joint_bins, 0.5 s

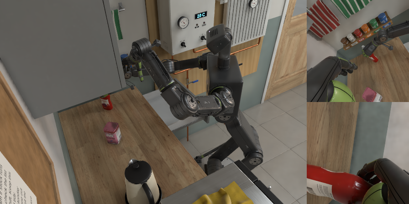R joints 75 10 -57 41 58 -36 -66, 794 -92 1042, 75 -24 -62, 31 95 1, 42, tips 14 18 124, 21 75 125, 4 74 125, -12 69 121, -28 71 109. L joints 131 45 -83 78 114 -89 2, 471 204 1385, 4 -5 -100, -75 66 -7, 96, tips 15 12 123, 21 -106 124, 4 -106 125, -13 -107 122, -28 -104 102. Torso joints 466. Base. Camera 192 1170 2002, 16 -76 -62, -99 -13 -9

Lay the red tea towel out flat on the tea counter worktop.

128 127 128 127 129 129 127 133 127 97 137 128 149 132 128 139 130 128 134 129 128 132 128 128 128 128 128 128 128 128 255 128 128 128 128 128 128 128 128 128 128 128 128 128 128 128 128 128 128 128
